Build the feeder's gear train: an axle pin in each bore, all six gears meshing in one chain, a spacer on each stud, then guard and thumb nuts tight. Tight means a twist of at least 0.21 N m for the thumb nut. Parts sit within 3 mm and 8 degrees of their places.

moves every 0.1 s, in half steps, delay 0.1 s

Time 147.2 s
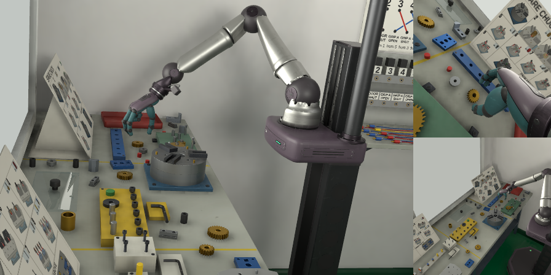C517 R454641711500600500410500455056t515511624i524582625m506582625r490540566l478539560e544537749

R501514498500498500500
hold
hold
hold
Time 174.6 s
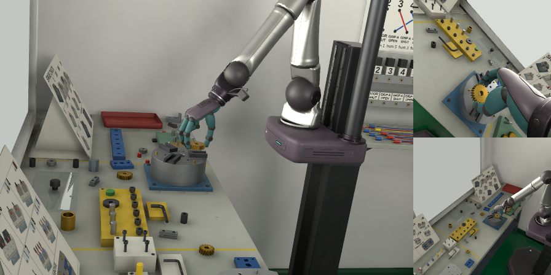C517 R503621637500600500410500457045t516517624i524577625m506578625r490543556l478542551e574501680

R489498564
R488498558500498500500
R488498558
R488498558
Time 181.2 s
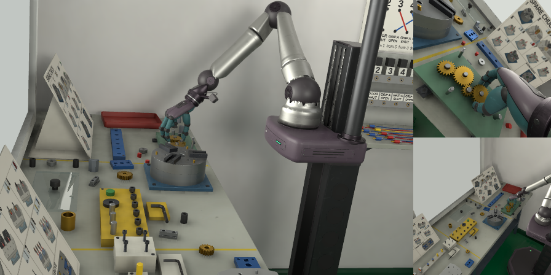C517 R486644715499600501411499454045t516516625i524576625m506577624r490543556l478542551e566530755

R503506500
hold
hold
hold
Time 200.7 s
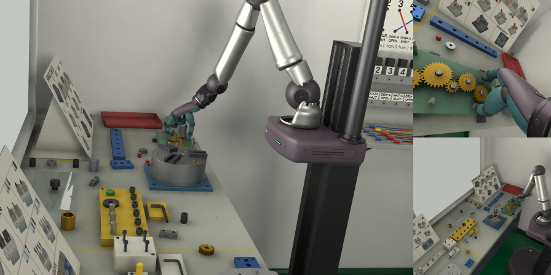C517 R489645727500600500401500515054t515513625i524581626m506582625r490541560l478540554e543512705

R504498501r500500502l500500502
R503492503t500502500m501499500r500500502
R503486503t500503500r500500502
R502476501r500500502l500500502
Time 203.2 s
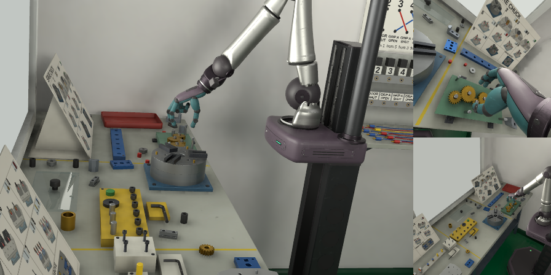C517 R492625698500600500400500502049t515514624i524579626m507579625r490540566l479539560e570501695

R518482388498486499500
R517484397500488500500
R516488402500488500500
R515492401500488500500
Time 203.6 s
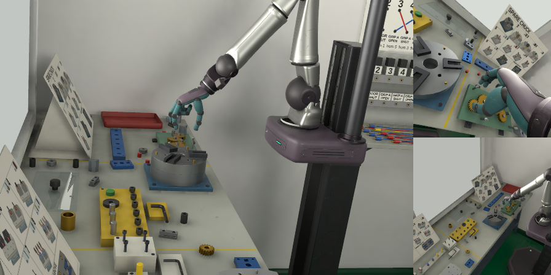C517 R495621680500600500400500494049t515514624i524579626m507579625r490540566l479539560e575500689

R516496396500488500500
R517498392499488502500
R517498385499488502500
R518498380499486502500
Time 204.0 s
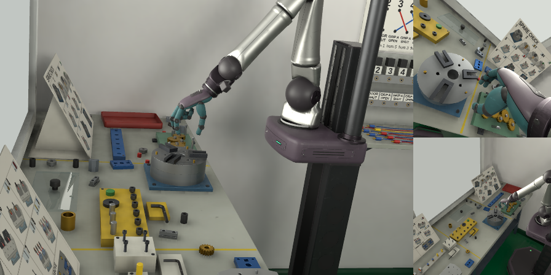C517 R497621661500600500401500487049t515514624i524579626m507579625r490540566l479539560e578500680

R518498378500486500500
R519500376500486500500
R519500376500486500500
R519500376500486500500
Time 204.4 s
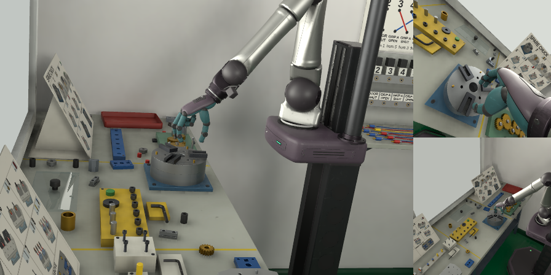C517 R499620644500600501402500480049t515514624i524579626m507579625r490540566l479539560e578501674

R520498379498486499500e487512463
R520500379498486499500e485514462
R518500380498486499500e485516459
R518504380499486502500e485518452
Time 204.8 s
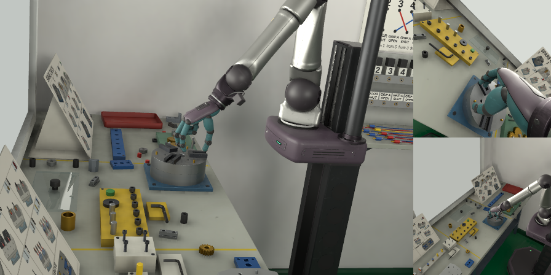C517 R502621623500600501404500473049t515514624i524579626m507579625r490540566l479539560e577503667

R521506380499486502500e485522446
R520510382499488502500
R518514380498488499500
R518514380498488499500
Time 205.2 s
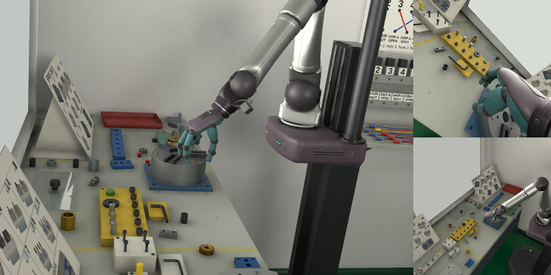C517 R505622601500600501406500465049t515514624i524579626m507579625r490540566l479539560e573508656

R518514380498486499500
R520512382499486502500
R520512382499486502500
R520514382499488502500
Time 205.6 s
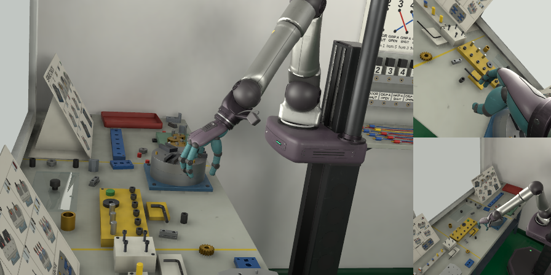C517 R507624584500600501409500459049t515514624i524579626m507579625r490540566l479539560e571512649

R517514382500488500500
R517514382500488500500
R517514382498488499500
R519516383497488500500
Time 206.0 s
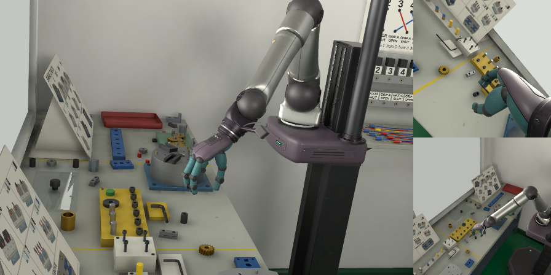C517 R510627562500600501412500452049t515514624i524579626m507579625r490540566l479539560e567521637

R519520386497488500500
R517532392
R515544401
R511556421
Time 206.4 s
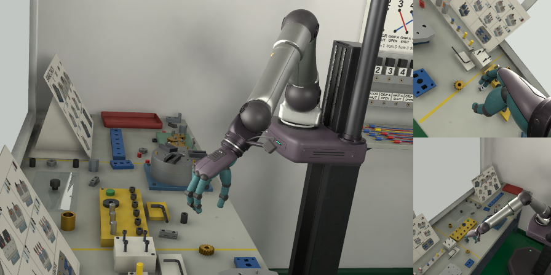C517 R513631543500600501415500447049t515514624i524579626m507579625r490540566l479539560e564533627

R509560445
R506554471
R505544488
R503526497
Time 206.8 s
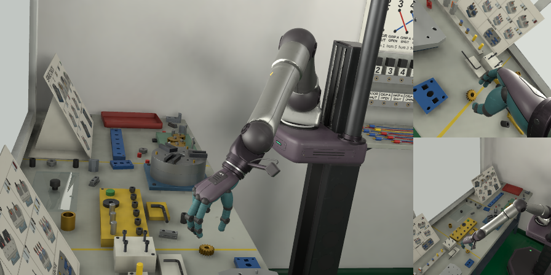C517 R514640534500600500415500447049t515514624i524579626m507579625r490540566l479539560e564540622

hold
R500504503
R500500503500498500500
hold
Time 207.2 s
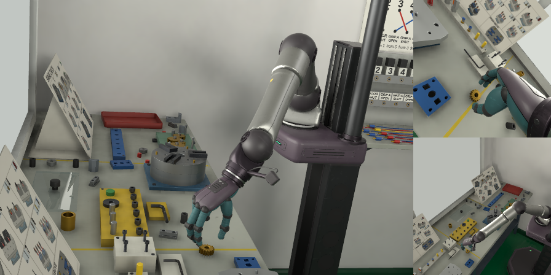C517 R514643534500600500415500447049t515514624i524579626m507579625r490540566l479539560e564543620

hold
hold
R500502503t500501500i500499500
R500508503
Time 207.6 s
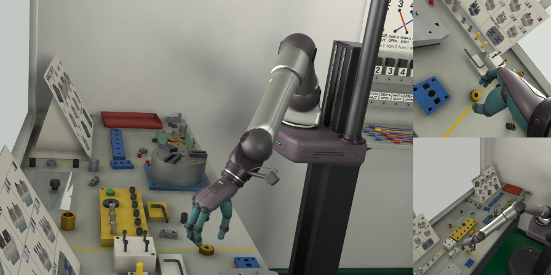C517 R514643534500600500416500446049t515514624i524579626m507579625r490540566l479539560e564543620

R500514503t500506500i500497500m500498500r500500499l500500499
R502518504t500502500m500497500r500499500
R502520504t500505500i500497500r500500499
R502522504t500499500i500499500r500500501
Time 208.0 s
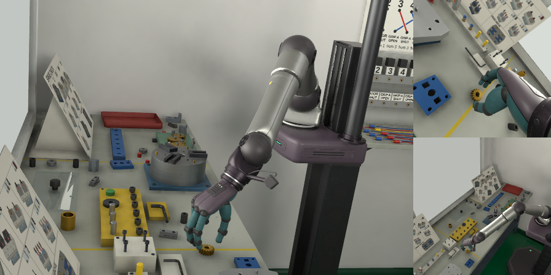C517 R514646534500600500416500446044t515518624i524577626m507577625r490540566l479539559e564544620

R500520503
R500518503
R502514501
R502510501
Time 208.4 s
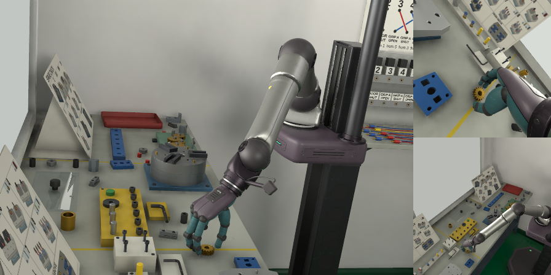C517 R514649534500600500416500446044t515517625i524576626m507576625r490540566l479539559e564546618

hold
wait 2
Rt500503500i500498500m500499500r500500499
Rt500508499i500495499m500496499r500500498l500501499
Rt501513498i500493499m500494499r500500497l501500497
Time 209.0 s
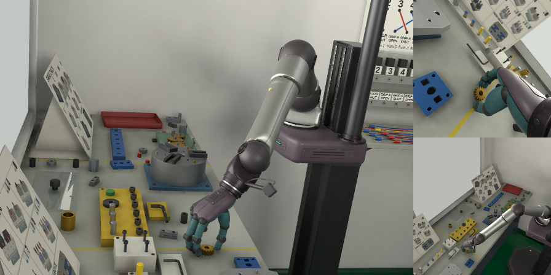C517 R514650534500600500416500446040t515519624i524574625m507575625r490540566l479539559e564547618

Rt501512498m500494499r500500497
Rt501512497i499493499m500494499r500500497l501500497
Rt500510498m499494499r500500497
Rt500511498i499492499m499493499r500500497l500500498
